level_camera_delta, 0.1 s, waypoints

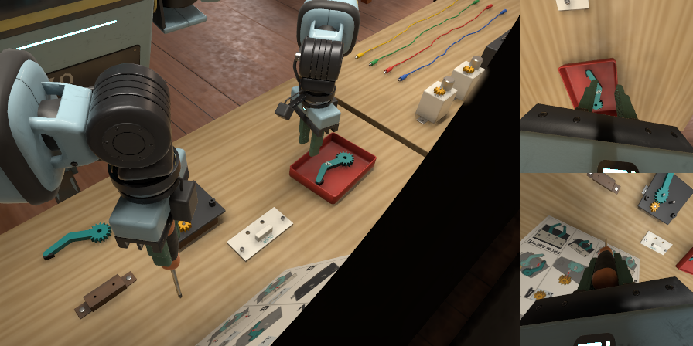R -110 438 277, 0 100 0, 14 0 99, 29. L 118 594 632, 1 100 0, -45 0 89, 32. Base. Camera 688, 1 74 68, 100 -2 0

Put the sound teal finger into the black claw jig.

R500501501500498500471 L459496482500501500500 B499500500
